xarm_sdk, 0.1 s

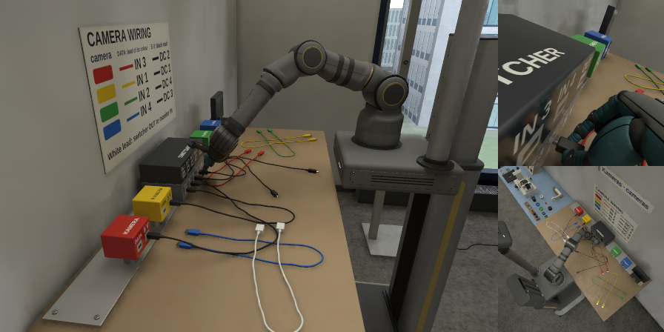R 591 83 36, 46 -9 -89, -4 -100 8, 1, tips 13 29 104, 16 48 106, 6 38 52. Base. Camera 316 1045 495, 12 -90 -41, -99 -14 1
arm.set_servo_cartesian([591.0, 83.2, 35.9, 175.1, -27.3, -0.1])
arm.set_gripper_position(9)
arm.move_thumb(12.5, 29.4, 103.7)
arm.move_index(16.0, 47.9, 105.8)
arm.move_middle(5.6, 38.0, 52.5)
base.move(0.0, 0.0, 0.0)

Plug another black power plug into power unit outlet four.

arm.set_servo_cartesian([599.2, 86.0, 34.9, 175.2, -27.4, -0.5])
arm.set_gripper_position(0)
arm.move_thumb(17.5, 51.4, 93.7)
arm.move_index(19.0, 21.9, 91.8)
base.move(0.1, 0.0, 0.0)
